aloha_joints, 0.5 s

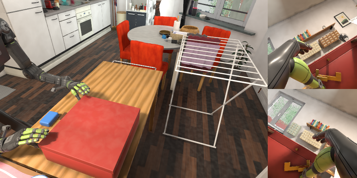R joints 11 73 -71 106 -87 -70 148, 427 -349 117, 90 6 -44, 44 1 90, 96, tips 15 -13 123, 21 105 124, 4 106 125, -13 107 121, -28 104 102. L joints 14 3 -25 79 -59 25 70, 543 -63 117, 61 -65 -46, -32 33 -89, 96, tips 15 12 123, 21 -105 124, 4 -106 126, -13 -107 122, -27 -102 104. Torso joints 457. Base. Camera 782 -809 724, 6 81 -59, 100 -6 3
[0.237, 0.047, -0.434, 1.384, -1.036, 0.429, 1.218, 1.00, 0.015, 0.012, 0.123, 0.021, -0.105, 0.124, 0.004, -0.106, 0.126, -0.013, -0.107, 0.122, -0.027, -0.102, 0.104, 0.200, 1.271, -1.244, 1.858, -1.521, -1.222, 2.585, 1.00, 0.015, -0.013, 0.123, 0.021, 0.105, 0.124, 0.004, 0.106, 0.125, -0.013, 0.107, 0.121, -0.028, 0.104, 0.102, 0.457, 0.000, 0.000, 0.000]

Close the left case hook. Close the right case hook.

[0.264, 0.092, -0.514, 1.483, -1.119, 0.319, 1.371, 1.00, 0.014, 0.010, 0.124, 0.021, -0.106, 0.125, 0.004, -0.106, 0.126, -0.012, -0.107, 0.122, -0.028, -0.104, 0.102, 0.216, 1.320, -1.222, 1.962, -1.469, -1.199, 2.520, 1.00, 0.014, -0.010, 0.124, 0.021, 0.106, 0.124, 0.004, 0.107, 0.125, -0.013, 0.107, 0.122, -0.028, 0.104, 0.103, 0.457, 0.000, 0.000, 0.000]
